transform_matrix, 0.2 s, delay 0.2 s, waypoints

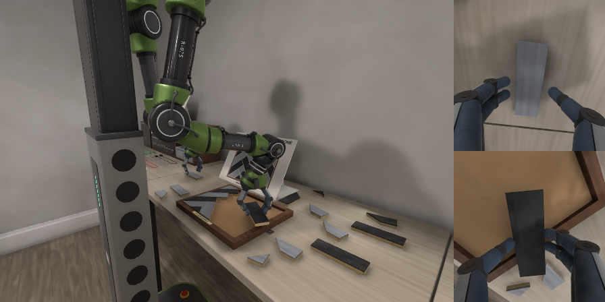R 262 -259 864, 9 -4 -99, 87 -48 10, 43, tips 0 -30 145, 12 30 147, -12 30 147. L 360 360 841, 3 0 -100, -100 -3 -3, 59, tips 0 39 146, 12 -38 147, -12 -38 147. Base. Camera -252 -744 1235, 61 77 -21, 78 -62 -1
right matrix: 0.487 0.869 0.092 0.262 0.873 -0.485 -0.044 -0.259 0.006 0.101 -0.995 0.864; gripper: 0.043; thumb: 0.000 -0.030 0.145; index: 0.012 0.030 0.147; middle: -0.012 0.030 0.147
left matrix: 0.033 -0.999 0.031 0.360 -0.999 -0.033 -0.002 0.360 0.003 -0.031 -1.000 0.841; gripper: 0.059; thumb: 0.000 0.039 0.146; index: 0.012 -0.038 0.147; middle: -0.012 -0.038 0.147
base: 0.000 0.000 0.000

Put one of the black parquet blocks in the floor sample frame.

right matrix: 0.611 0.789 -0.063 0.251 0.792 -0.609 0.050 -0.161 0.001 -0.081 -0.997 0.864; gripper: 0.028; thumb: 0.000 -0.023 0.144; index: 0.012 0.023 0.146; middle: -0.012 0.023 0.145
left matrix: 0.031 -0.998 0.046 0.360 -1.000 -0.031 0.005 0.360 -0.004 -0.046 -0.999 0.841; gripper: 0.060
base: 0.000 0.000 0.001
